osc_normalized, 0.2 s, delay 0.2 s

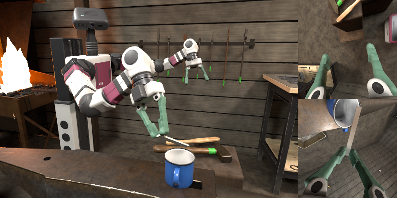R 546 -543 973, 42 -44 -79, 81 -21 55, 10. L 615 134 985, 23 -34 -91, -97 -11 -21, 100. Camera 639 -986 1185, -25 93 -27, 97 26 0

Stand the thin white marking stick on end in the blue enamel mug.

[0.058, -0.003, 0.057, -0.159, 0.074, 0.137, 1.00, 0.000, 0.000, 0.000, 0.000, 0.000, 0.000, -1.00]
